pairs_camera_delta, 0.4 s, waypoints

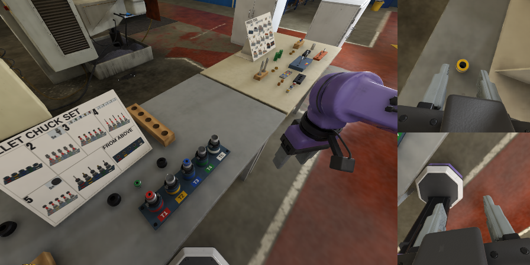R 247 75 429, 0 66 76, 98 -15 13, 59. L -655 130 601, 31 9 95, 87 37 -32, 45. Base. Head 0 49. Camera 1475, 0 -66 -75

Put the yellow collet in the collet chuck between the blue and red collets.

R: position x=+0 y=+0 z=+0 rotation rx=-0.1 ry=-0.5 rz=-0.8 | L: position x=+8 y=+5 z=+31 rotation rx=-0.8 ry=-0.3 rz=+0.0 | base forward=+0 left=+0 turn_left=+0.0
